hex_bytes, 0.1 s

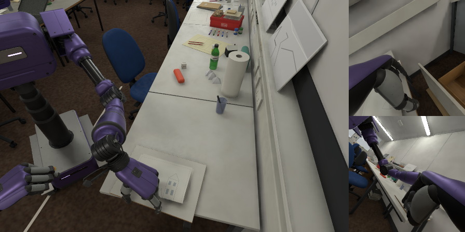R -547 844 415, 53 72 45, 55 -69 46, 0, tips 37 77 141, 30 82 217, 11 76 130, -17 70 116, -39 68 105. L -149 945 322, -3 99 -16, -95 2 31, 81, tips 26 -8 218, 26 -155 220, 11 -77 130, -17 -71 116, -37 -68 104. Camera 977, 0 73 68, 100 0 0

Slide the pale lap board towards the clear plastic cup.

800800800800800800FFF80080080080080080080080080080080080080080080076D8067E97FF7EF7FF849800800800800800800800800800800800800800800800
